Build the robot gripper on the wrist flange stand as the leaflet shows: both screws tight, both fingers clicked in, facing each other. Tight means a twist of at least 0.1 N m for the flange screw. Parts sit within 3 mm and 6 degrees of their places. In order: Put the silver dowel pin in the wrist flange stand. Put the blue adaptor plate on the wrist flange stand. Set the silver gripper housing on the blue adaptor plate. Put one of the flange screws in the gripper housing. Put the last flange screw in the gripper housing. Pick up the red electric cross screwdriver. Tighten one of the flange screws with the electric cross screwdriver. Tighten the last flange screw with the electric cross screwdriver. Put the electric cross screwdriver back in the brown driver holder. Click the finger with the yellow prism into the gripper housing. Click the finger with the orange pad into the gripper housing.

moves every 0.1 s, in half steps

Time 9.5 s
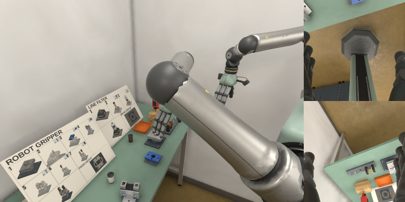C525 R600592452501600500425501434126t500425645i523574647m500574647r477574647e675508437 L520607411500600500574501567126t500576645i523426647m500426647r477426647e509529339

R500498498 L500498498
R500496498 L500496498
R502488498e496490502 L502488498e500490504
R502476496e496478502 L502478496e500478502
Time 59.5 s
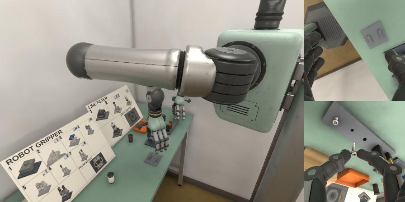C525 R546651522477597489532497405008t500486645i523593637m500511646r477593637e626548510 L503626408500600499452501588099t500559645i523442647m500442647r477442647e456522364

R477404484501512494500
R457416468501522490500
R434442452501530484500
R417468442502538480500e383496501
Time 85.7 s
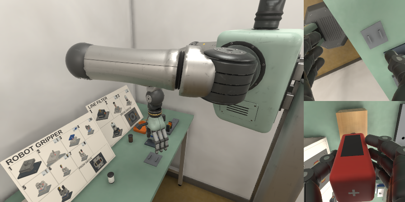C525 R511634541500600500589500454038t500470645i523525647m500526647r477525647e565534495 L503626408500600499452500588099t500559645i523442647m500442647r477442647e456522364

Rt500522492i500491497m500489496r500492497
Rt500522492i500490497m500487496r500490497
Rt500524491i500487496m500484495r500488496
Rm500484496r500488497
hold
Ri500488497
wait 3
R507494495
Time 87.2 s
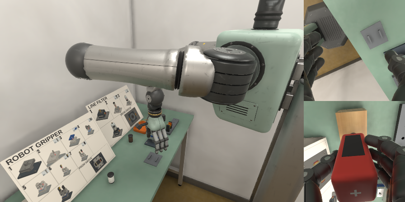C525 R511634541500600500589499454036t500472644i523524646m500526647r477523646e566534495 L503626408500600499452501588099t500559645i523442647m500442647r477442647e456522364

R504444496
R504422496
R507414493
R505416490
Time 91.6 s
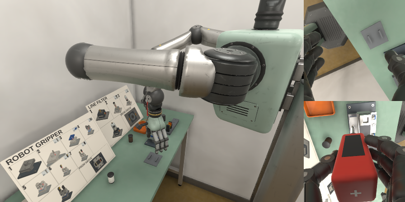C525 R501617475502600498589498454036t500472644i523524646m500526647r477523646e565514494 L503626408500600499452500588099t500559645i523442647m500442647r477442647e456522364

R502508500
R504510498
Rt500523492m500484495
hold
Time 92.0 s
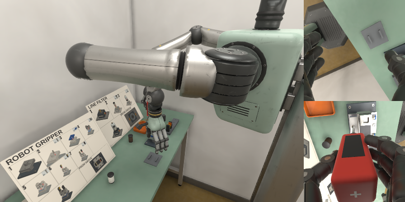C525 R501617475502600499589498454036t500473644i523524646m500526647r477523646e564514494 L503626407500600499452500588099t500559645i523442647m500442647r477442647e456522364

hold
hold
hold
hold
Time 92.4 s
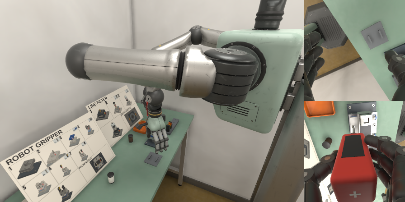C525 R501617475502600499589498454036t500472644i523524646m500526646r477523646e564514494 L503626407500600499452500588099t500559645i523442647m500442647r477442647e456522364

hold
hold
hold
hold
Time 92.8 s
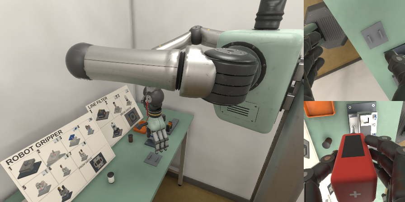C525 R501617475502600499589498454036t500472644i523524646m500526646r477523646e564514494 L503626407500600499452500588099t500559645i523442647m500442647r477442647e456522364

R504508498
hold
hold
hold
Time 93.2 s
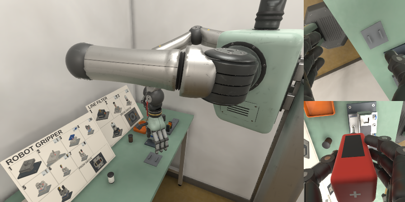C525 R501617475502600499589498454036t500472644i523524646m500526646r477523646e564514494 L503626407500600499452500588099t500559645i523442647m500442647r477442647e456522364

R504510500
hold
R506508499
hold
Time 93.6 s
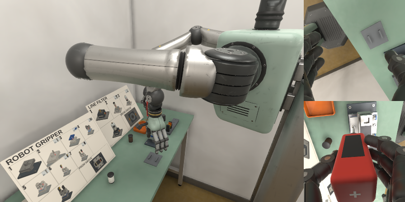C525 R501617475502600499589498454036t500472644i523524646m500526646r477523646e564514494 L503626407500600499452500588099t500559645i523442647m500442647r477442647e456522363

hold
hold
R504508498
hold
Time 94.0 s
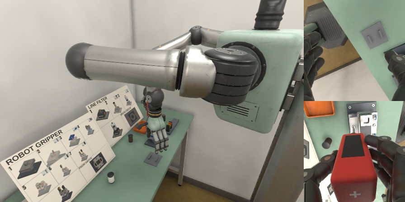C525 R501618475502600499589498454036t500472644i523524646m500526646r477523646e564514494 L503626407500600499452500588099t500559645i523442647m500442647r477442647e456522363

hold
R506510501
hold
hold
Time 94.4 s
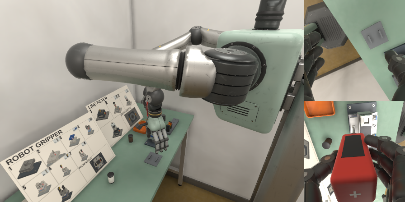C525 R501618475502600499589498454036t500472644i523524646m500526646r477523646e564514494 L503626407500600499452500588099t500559645i523442647m500442647r477442647e456522363

R504508498
hold
R504508498
hold
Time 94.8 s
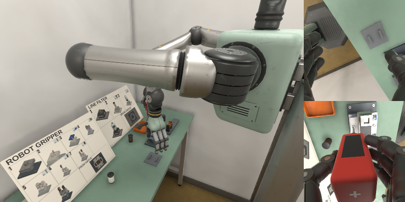C525 R501618475502600499589498454036t500472644i523524646m500526646r477523646e564515494 L503626407500600499452500588099t500559645i523442647m500442647r477442647e456522363

hold
R504508498
hold
hold
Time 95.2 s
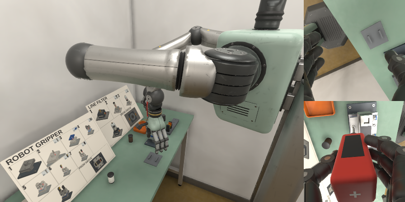C525 R501618475502600499589498455036t500472644i523524646m500526646r477523646e564515494 L503626407500600499452500588099t500559645i523442647m500442647r477442647e456522363

hold
hold
R506510499
hold
